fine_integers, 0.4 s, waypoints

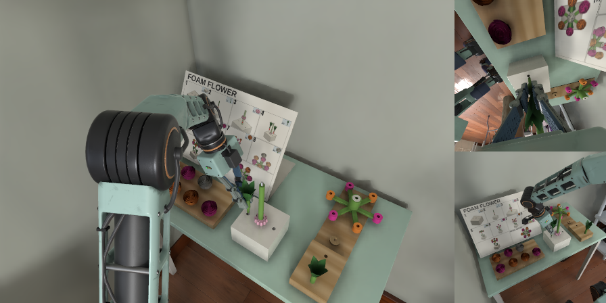R 477 119 137, 0 -43 -90, 100 0 0, 12. Base. Camera 84 -157 842, 53 43 -73, 58 -81 -6
47726,11930,13711,19743,19681,-4489,1156,0,0,0

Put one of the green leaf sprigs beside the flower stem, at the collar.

47611,12072,13116,19739,19681,-4488,0,11,6,0
